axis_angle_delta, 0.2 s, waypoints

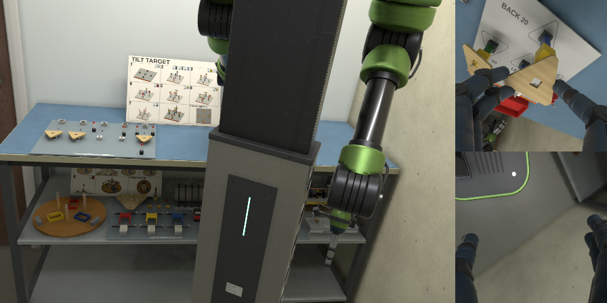R 129 -221 758, 20 0 -98, 98 0 20, 126, tips 0 -75 146, 12 74 147, -12 74 147. L 720 257 1015, -22 -18 -96, 83 -55 -9, 47, tips 0 34 145, 12 -34 146, -12 -26 147. Base. Camera -960 -183 1509, 86 28 -42, 36 -93 12

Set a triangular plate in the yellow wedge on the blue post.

right position: 0.0 0.0 0.0; index: 0.0 0.0 0.0; middle: 0.0 0.0 0.0
left position: 0.7 -1.9 -0.2; rotation: 0.21 0.97 0.10 5.0; gripper: 3.3; thumb: 0.0 -0.7 -0.1; index: 0.0 0.5 -0.1; middle: 0.0 0.7 -0.1
base: 0.0 0.0 0.0
